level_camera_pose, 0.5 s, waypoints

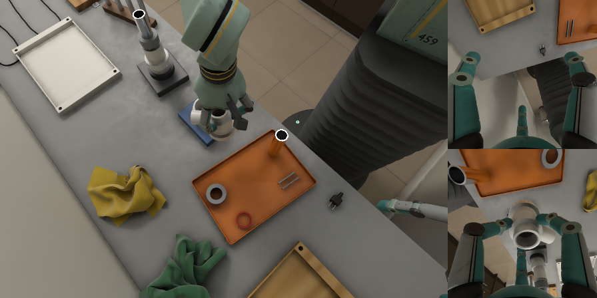R -18 469 254, 0 100 0, -99 0 11, 48, tips 0 -27 144, 32 16 146, -31 15 146. L 313 391 -5, 0 100 0, -81 0 59, 142, tips 0 82 147, 71 -41 147, -71 -41 147. Base. Camera 1511, -3 94 34, 100 3 0
R496617314500600500401500511048t500500500i500500500m500500500 L578598249500600500419500559142t500500500i500500500m500500500 B500500500

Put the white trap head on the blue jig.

R489619324500600500405500469033t500521491i452484471m548485470
